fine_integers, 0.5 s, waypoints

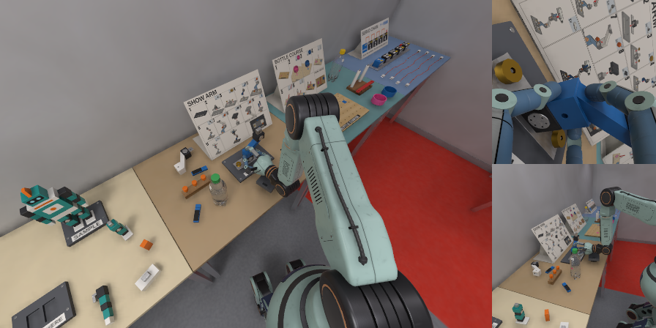R 569 10 82, 93 33 -18, 37 -70 61, 39, tips 0 -24 145, 17 12 145, -31 19 146. Base. Camera 42 188 780, 55 -18 -82, -30 -95 0
56928,981,8168,19867,10980,18659,3861,0,-2440,14497,1743,1178,14479,-3140,1858,14614,0,0,0

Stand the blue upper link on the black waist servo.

56984,860,8026,19854,10967,18625,2370,-200,-878,13848,-681,1029,13293,923,-343,12025,3,-18,-1
